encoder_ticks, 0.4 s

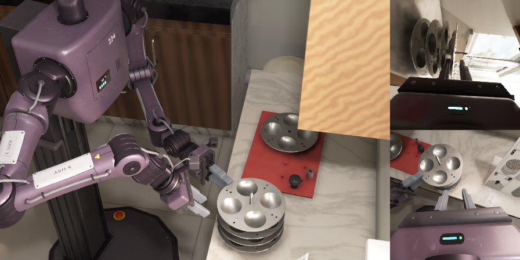R joints 62 73 -57 122 -63 -10 -81, 505 -216 215, 49 33 -81, 56 -83 0, 34. L joints -6 11 -47 104 25 -6 -88, 507 -56 126, 92 -39 -6, 5 -2 100, 22. Torso joints 780. Base. Camera 931 -1078 1387, -33 65 -69, 91 41 -4
2754,2883,1397,3440,1327,1931,1121,34,1981,2174,1508,3237,2338,1974,1046,22,780,0,0,2048

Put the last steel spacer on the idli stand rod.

2755,2882,1398,3441,1326,1930,1123,34,1924,2241,1510,3310,2345,1986,1052,26,780,0,0,2048
